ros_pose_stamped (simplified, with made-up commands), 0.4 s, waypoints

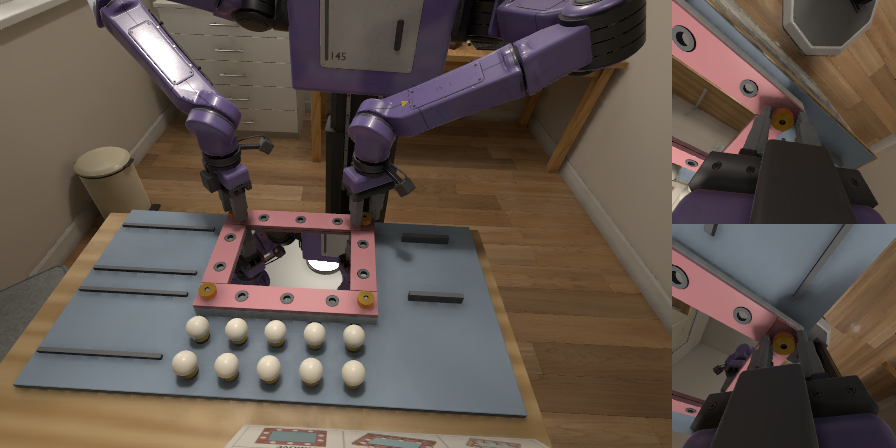R 381 -247 883, 0 0 -100, -65 -76 0, 36. L 361 29 884, 0 0 -100, -57 82 0, 36. Base. Camera 920 18 1398, -71 -6 -70, -11 99 3
right_pose: {position: {x: 0.3812, y: -0.2472, z: 0.8828}, orientation: {x: -0.938, y: 0.346, z: 0.000, w: 0.001}}
right_gripper: {position: 0.0357}
left_pose: {position: {x: 0.3612, y: 0.0294, z: 0.8837}, orientation: {x: -0.301, y: 0.954, z: -0.001, w: 0.001}}
left_gripper: {position: 0.0361}
base: {forward: 0.0000, left: 0.0000, turn_left: 0.000}

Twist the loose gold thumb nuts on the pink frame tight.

right_pose: {position: {x: 0.3814, y: -0.2475, z: 0.8830}, orientation: {x: -0.976, y: -0.216, z: 0.000, w: 0.001}}
left_pose: {position: {x: 0.3613, y: 0.0291, z: 0.8832}, orientation: {x: -0.696, y: 0.718, z: -0.001, w: 0.001}}
base: {forward: 0.0001, left: 0.0000, turn_left: 0.000}
